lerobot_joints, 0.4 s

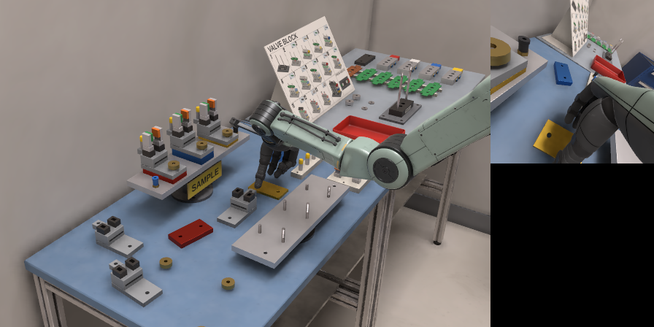R joints 18 35 61 -35 -87 87, 677 -317 900, 13 -1 -99, -23 -97 -2, 59, tips 18 -22 144, 27 55 143, 6 56 142, -12 37 94. Torso joints 723. Base. Camera 256 1074 1763, 30 -82 -50, -94 -34 0
{"j1.pos": 18.4, "j2.pos": 35.3, "j3.pos": 61.2, "j4.pos": -35.0, "j5.pos": -86.8, "j6.pos": 86.7, "grip.pos": 51, "thumb_x.pos": 18.4, "thumb_y.pos": -22.5, "thumb_z.pos": 143.9, "index_x.pos": 27.1, "index_y.pos": 55.0, "index_z.pos": 142.8, "middle_x.pos": 5.6, "middle_y.pos": 55.7, "middle_z.pos": 141.5, "ring_x.pos": -12.0, "ring_y.pos": 37.0, "ring_z.pos": 93.9, "t1.pos": 722.5, "forward.pos": 0.0, "left.pos": 0.0, "turn_left.pos": 0.0}

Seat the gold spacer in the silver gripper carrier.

{"j1.pos": 18.7, "j2.pos": 34.7, "j3.pos": 61.0, "j4.pos": -34.9, "j5.pos": -85.8, "j6.pos": 86.8, "grip.pos": 51, "thumb_x.pos": 18.3, "thumb_y.pos": -22.8, "thumb_z.pos": 144.6, "index_x.pos": 27.1, "index_y.pos": 55.0, "index_z.pos": 143.6, "middle_x.pos": 5.6, "middle_y.pos": 55.7, "middle_z.pos": 141.6, "ring_x.pos": -11.9, "ring_y.pos": 36.6, "ring_z.pos": 94.5, "t1.pos": 722.5, "forward.pos": 0.0, "left.pos": 0.0, "turn_left.pos": 0.0}
